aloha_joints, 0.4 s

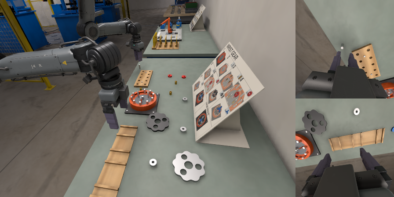R joints -24 13 -15 123 44 -98 -24, 271 -255 157, 0 0 -100, 0 -100 0, 94. L joints -15 -13 60 107 -80 -83 72, 175 419 87, 0 -1 -100, 80 -60 1, 27. Torso joints 680. Base. Camera 465 -614 506, -19 78 -59, 98 18 -7
[-0.261, -0.226, 1.054, 1.869, -1.405, -1.445, 1.261, 0.28, -0.423, 0.235, -0.263, 2.142, 0.767, -1.713, -0.423, 1.00, 0.680, 0.000, 0.000, 0.000]

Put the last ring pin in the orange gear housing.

[-0.381, -0.121, 0.900, 1.808, -1.179, -1.330, 1.212, 0.28, -0.423, 0.233, -0.262, 2.139, 0.767, -1.711, -0.425, 1.00, 0.680, 0.000, 0.000, 0.000]
